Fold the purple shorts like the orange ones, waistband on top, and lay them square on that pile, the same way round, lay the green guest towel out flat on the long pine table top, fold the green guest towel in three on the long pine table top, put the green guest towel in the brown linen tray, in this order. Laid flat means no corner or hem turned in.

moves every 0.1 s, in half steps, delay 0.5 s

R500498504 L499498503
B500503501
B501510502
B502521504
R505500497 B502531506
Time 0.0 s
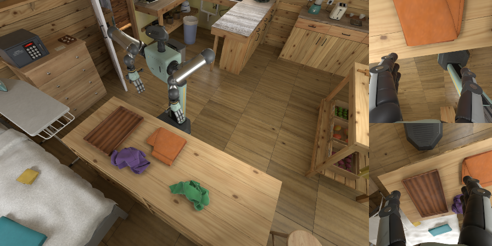C553 R408736516500600500572500431126t500425645i523574647m500574647r477574647e371662581 L487761463500600500428500569126t500576645i523426647m500426647r477426647e543661508

B502540509
B503547510
B504554511
B504556512
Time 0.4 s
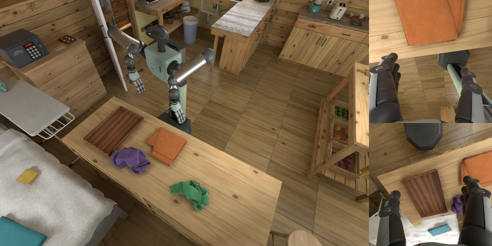C553 R409736515500600500572500431126t500425645i523574647m500574647r477574647e372662580 L489761462500600500428500569126t500576645i523426647m500426647r477426647e544661507

B503559513
B503558512
B503556511
B503551511
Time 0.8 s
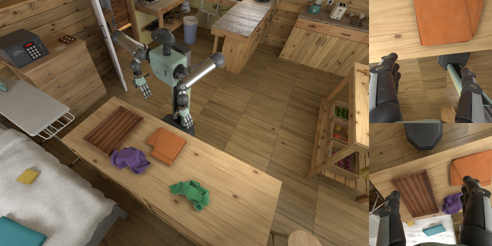C553 R424736499500600500574500433126t500425645i523574647m500574647r477574647e384662565 L505761448500600500426500567126t500576645i523426647m500426647r477426647e557662497

L497496506 B503545510
B503538508
B502529506
B501519504
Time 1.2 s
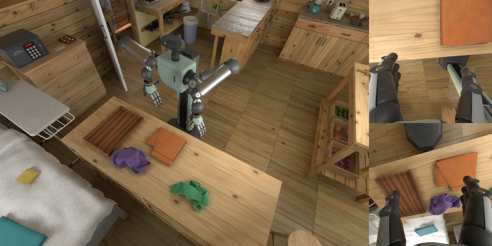C553 R446736479500600500577500436126t500425645i523574647m500574647r477574647e403662544 L529761431500600500423500564126t500576645i523426647m500426647r477426647e578662482

B501509502
hold
B500500500
B500501500
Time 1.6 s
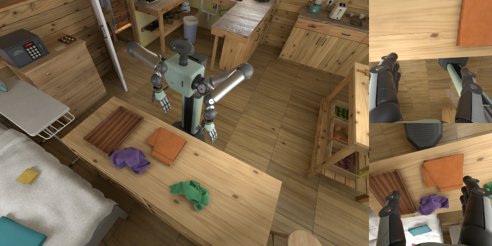C553 R462736464500600500578501438126t500425645i523574647m500574647r477574647e417662528 L546761419500600500422500562126t500576645i523426647m500426647r477426647e595661471

B500503501
B500505501
B500506501
B501506501
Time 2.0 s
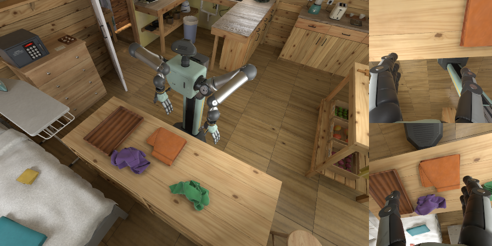C553 R465736462500600500579500438126t500425645i523574647m500574647r477574647e421662524 L549761417500600500421500562126t500576645i523426647m500426647r477426647e600661468

B501506502
B500507502
B500507501
B501508501
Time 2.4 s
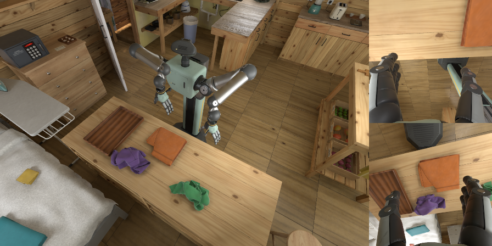C553 R466736461500600500579500438126t500425645i523574647m500574647r477574647e423662522 L551761416500600500421500562126t500576645i523426647m500426647r477426647e601662467

B501509502
B501510502
B501510502
B501510502
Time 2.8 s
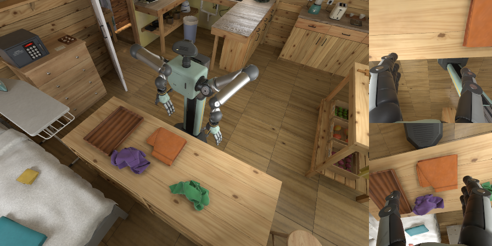C553 R468736459500600500579500439126t500425645i523574647m500574647r477574647e425662520 L553761414500600500421500561126t500576645i523426647m500426647r477426647e604661466

B500510503
B500511502
B501511502
B501511502
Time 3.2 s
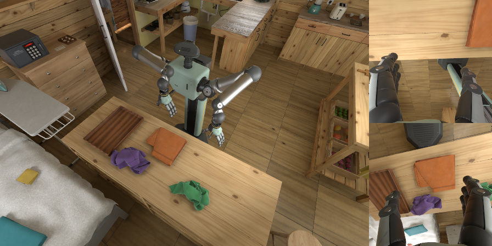C553 R472736456500600500579500439126t500425645i523574647m500574647r477574647e428662517 L557761412500600500421500561126t500576645i523426647m500426647r477426647e607662463

B501511503
B501511502
B501510502
B500510502
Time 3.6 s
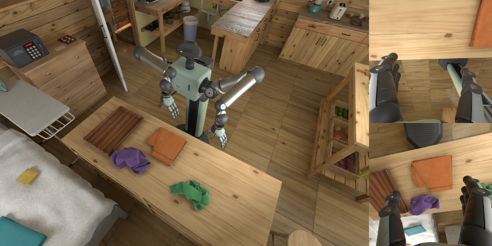C553 R476736453500600500580500440126t500425645i523574647m500574647r477574647e432662513 L561761409500600500420500560126t500576645i523426647m500426647r477426647e611661461

B500509502
B501509502
B501508502
B501508502
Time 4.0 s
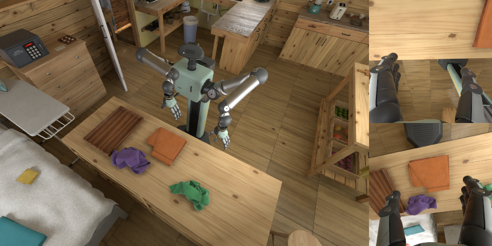C553 R480736449500600500580500440126t500425645i523574647m500574647r477574647e436662510 L566761406500600500420500560126t500576645i523426647m500426647r477426647e615661458

B500507502
B500507501
B500506501
B501505501
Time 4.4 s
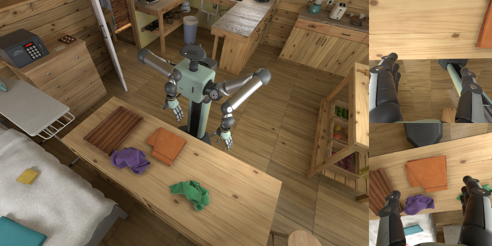C553 R484736446500600500581500441126t500425645i523574647m500574647r477574647e439662506 L570761404500600500419500559126t500576645i523426647m500426647r477426647e619661456

B501504501
B500503501
B500502501
hold
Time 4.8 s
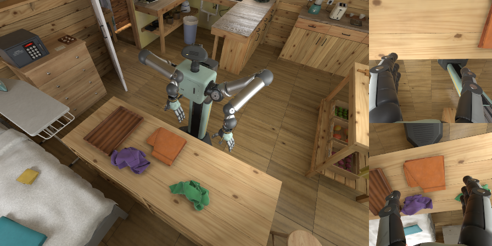C553 R487736444500600500581500441126t500425645i523574647m500574647r477574647e441662504 L573761402500600500419500559126t500576645i523426647m500426647r477426647e621661455

hold
hold
hold
hold
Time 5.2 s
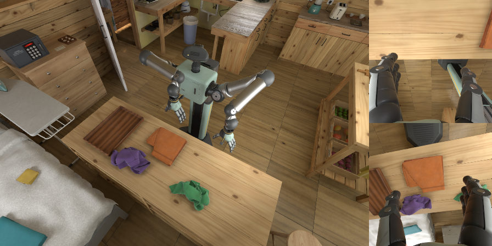C553 R488736443500600500581500441126t500425645i523574647m500574647r477574647e443662502 L574761401500600500419500559126t500576645i523426647m500426647r477426647e623661454

hold
hold
hold
hold
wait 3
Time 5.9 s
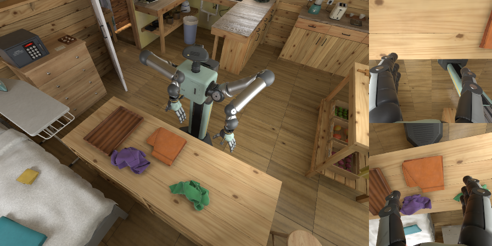C553 R488736443500600500581500441126t500425645i523574647m500574647r477574647e443662502 L574761401500600500419500558126t500576645i523426647m500426647r477426647e623661454

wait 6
R486508496498498501500e502496503
R472520486497494502500t500504500i500496500m500496500r500496500e503490510
R454530475496492505500t500507500i500493500m500493500r500493500e506484515
R443538468492490507500t500510500i500490500m500490500r500490500e508484514
R438542463492490507500t500510500i500489500m500489500r500489500
R437542461491490505500t500509500i500489500m500489500r500489500e490514490
R440544462491488505500t500507500i500489500m500489500r500489500
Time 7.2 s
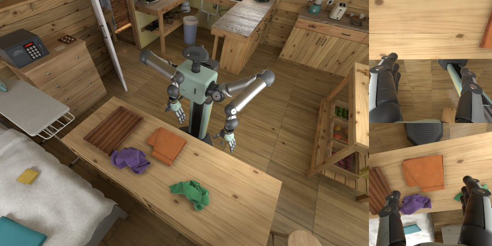C553 R487738441499600500582500442126t500425645i523574647m500574647r477574647e443662503 L575761401500600500419500558126t500576645i523426647m500426647r477426647e623661454

R441542464492488507500t500506499i500489499m500489499r500489499
R438542466492490507500t500506499i500491499m500491499r500491499
R437540469490490508500t500507500i500496500m500496500r500496500
R437542469492488507500t500508499i500498500m500498500r500498500
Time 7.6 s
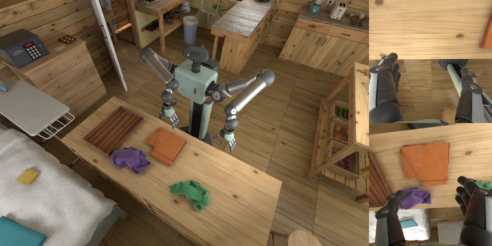C553 R474746434495600495586502448108t500435646i523561647m500561647r477561647e444660505 L575761401500600500419500558126t500576645i523426647m500426647r477426647e623661454

R438542466492488507500t500500501i500497500m500497500r500497500
R437542464492490507500t500507501i500493500m500493500r500493500
R437542461492490507500t500501500i500499500m500499500r500499500
R437542461492490507500t500505499
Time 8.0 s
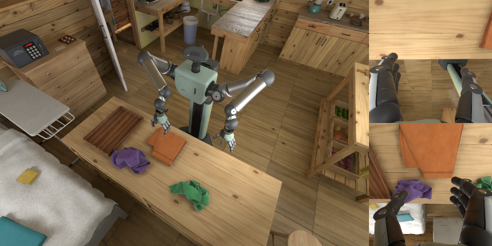C553 R461756425491599489590503456089t500443645i523549646m500549646r477549646e440665502 L574761401500600500419500558126t500576645i523426647m500426647r477426647e623662454

R437542464490488508500t500502499i500503500m500503500r500503500
R434542463490488508500
R434540463492488507500e474550482
R438540463491490505500e470560482
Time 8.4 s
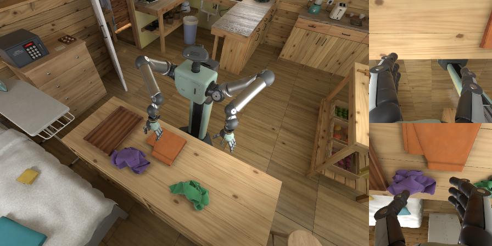C553 R447766417488598484593506463081t500447646i523545646m500545646r477545646e436671499 L574761401500600500419500558126t500576645i523426647m500426647r477426647e623662454

R439542465491490505500e472558483
R452532472494490506500
R466520480494494506500e490534490
R483510491
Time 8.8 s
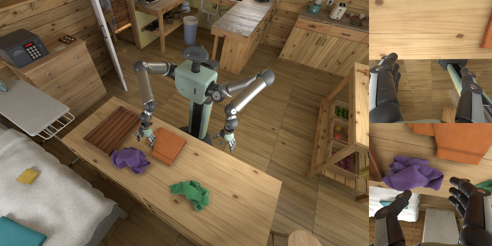C553 R433775408485596477595509471080t500450645i523547646m500547646r477547646e432678495 L574761401500600500419500558126t500576645i523426647m500426647r477426647e623662454

hold
hold
hold
hold
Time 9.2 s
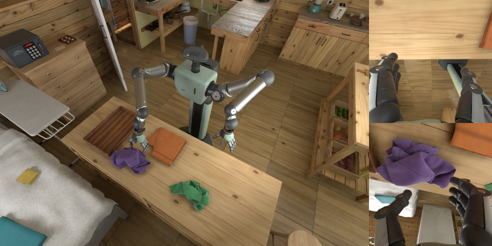C553 R421783400483594472597511478080t500450645i523548646m500548646r477548646e427689492 L574761401500600500419500558126t500576645i523426647m500426647r477426647e623661454

hold
R500496504
R501496506
hold
hold
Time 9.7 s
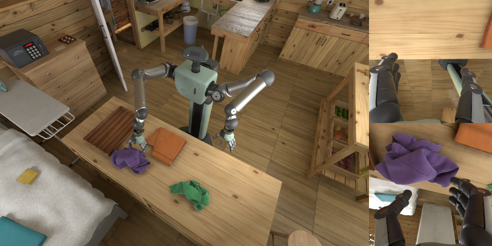C553 R420784399482594471597512478080t500450645i523548646m500548646r477548646e425691492 L574761401500600500419500558126t500576645i523426647m500426647r477426647e623662454

hold
R497512499499506498500t500504500i500496500m500496500r500496500
R494526494497512495500t500506500i500495500m500495500r500495500
R491542489496520493500i500495500m500495500r500495500
R490554487495528491500i500496500m500496500r500496500
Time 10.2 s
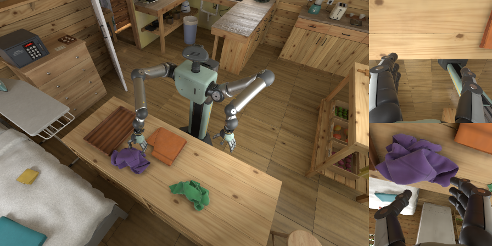C553 R420784400482594470597512478080t500450645i523548646m500548646r477548646e425691492 L574761401500600500419500558126t500576645i523426647m500426647r477426647e623662454

R491558489492530490500
R491558489492530490500t500499500i500499500m500499500r500499500
R490558490495526491500t500503500i500498500m500498500r500498500
R490560490496520493500t500501500i500499500m500499500r500499500
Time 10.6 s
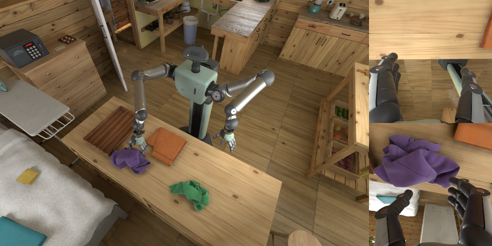C553 R419788398483594470595509472073t500453645i523544646m500544646r477544646e425693491 L575761401500600500419500558126t500576645i523426647m500426647r477426647e623662454

R488560491495514496500t500502500
R489558492496510497500
R493548495
R496534497500502500500
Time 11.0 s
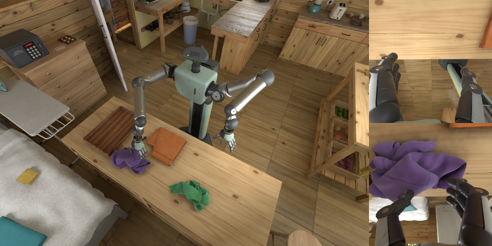C553 R417801395483594471587501451069t500455645i523542646m500542646r477542646e425704487 L574761401500600500419500558126t500576645i523426647m500426647r477426647e623662454

R498516501500502500500
hold
hold
hold
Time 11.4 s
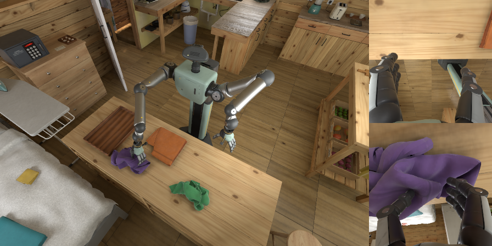C553 R415814392483594471582497443067t500457645i523541646m500541646r477541646e426716484 L574761401500600500419500558126t500576645i523426647m500426647r477426647e623662454

hold
hold
Rt500504500i500496500m500496500r500496500
Rt500505500i500495500m500495500r500495500
Ri500495500m500495500r500495500
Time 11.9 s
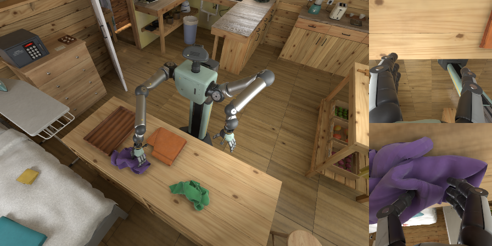C553 R414817392482594471581497442066t500457645i523541646m500541646r477541646e428719482 L575761401500600500419500558126t500576645i523426647m500426647r477426647e623662454

Rt500505500i500495500m500495500r500495500
Rt500505500i500495500m500495500r500495500
Rt500505500i500495500m500495500r500495500
Rt500505500i500495500m500495500r500495500
Rt500505500i500495500m500495500r500495500
Rt500505500i500495500m500495500r500495500
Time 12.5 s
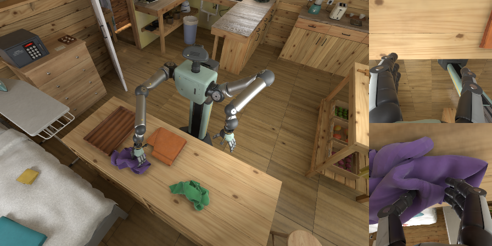C553 R414817392482594471581497442059t500460645i523537646m500537646r477537646e428719482 L574761401500600500419500558126t500576645i523426647m500426647r477426647e623662454

Rt500505500i500495500m500495500r500495500
Rt500505500i500495500m500495500r500495500
Rt500505500i500495500m500495500r500495500
Rt500505500i500495500m500495500r500495500
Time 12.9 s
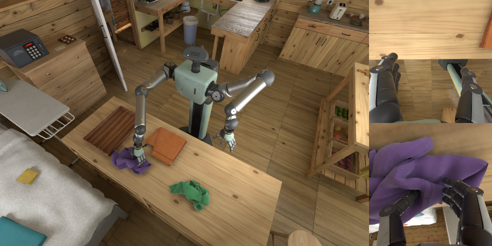C553 R414817392482594471581497442051t500464645i523532647m500532647r477532647e428719483 L574761401500600500419500558126t500576645i523426647m500426647r477426647e623662454

Rt500506500i500495500m500495500r500495500
Rt500506500i500495500m500495500r500495500
Rt500506500i500495500m500495500r500495500
Rt500506500i500495500m500495500r500495500
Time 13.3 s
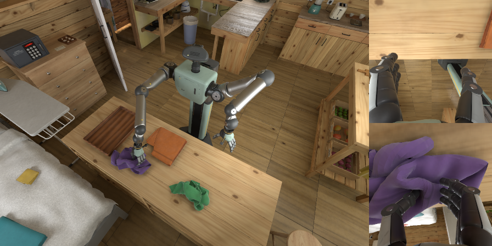C553 R414817392482594471581497442041t500468645i523526646m500527647r477526646e428719483 L574761401500600500419500558126t500576645i523426647m500426647r477426647e623662454

Rt500506500i500495500m500495500r500495500
Rt500506499i500495500m500495500r500495500
Rt500507499i500495500m500495500r500495500
Rt500507499i500495500m500494500r500495500
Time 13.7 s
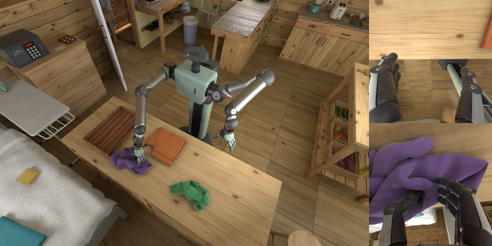C553 R414817392482594471581497442032t500472645i523521646m500522647r477521647e428719483 L574761401500600500419500558126t500576645i523426647m500426647r477426647e623662454

Ri500495500m500494500r500495500
Rt500505500i500495500m500494500r500494500
Rt500505500i500495500m500493499r500494500
Rt500506500i500495500m500493499r500494500
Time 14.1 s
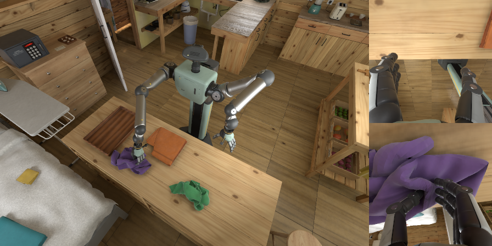C553 R414817392482594471581497442022t500477646i523515647m500517647r477516647e428719483 L574761401500600500419500558126t500576645i523426647m500426647r477426647e623662454

Rt500506500i500495500m500493499r500494500
Rt500507499i500494499m500493499r500493499
Rt500507499i500494500m500493499r500494499
Rt500503499m500493499r500495499
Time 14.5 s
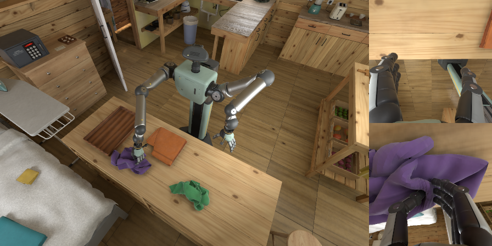C553 R414817392482594471581497442013t500482645i523510647m500512648r477511647e428719483 L574761401500600500419500558126t500576645i523426647m500426647r477426647e623662454

Rt500511496i500496498m500493497r500495498
Rt500520490i500492495m500488494r500491495
Rt500527486i500489493m500485492r500488493
Rt500525487i500491495r500489495
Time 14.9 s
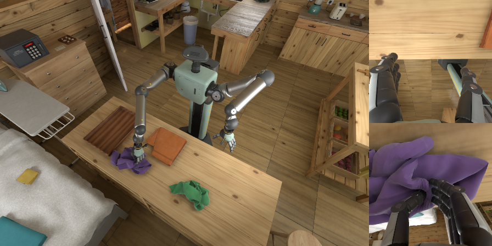C553 R414817392482594471581497442005t500485646i523505647m500508648r477505647e428719483 L574761401500600500419500558126t500576645i523426647m500426647r477426647e623662454

Rr500492496
hold
hold
Ri500497499
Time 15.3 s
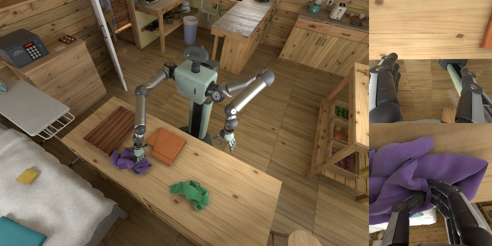C553 R414817392482594471581497442003t500486646i523500646m500507648r477500646e428719483 L574761401500600500419500558126t500576645i523426647m500426647r477426647e623662454

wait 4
R497480504498500501500e497484504
R494460506495498503500
R491434505493498504500
R490418506493498504500
R493410504492498507500t500520489
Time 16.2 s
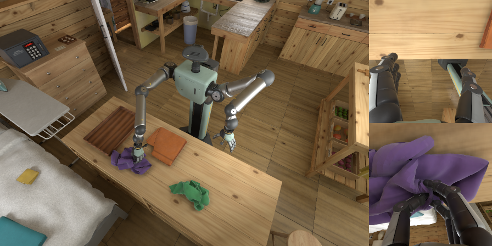C553 R414817392482594471581497442002t500490645i523495643m500510648r477495643e428719483 L574761401500600500419500558126t500576645i523426647m500426647r477426647e623662454

R495412503492498507500r500496498e494444517
R496412500492498507500
R495412503492498507500
R496412505494498506500
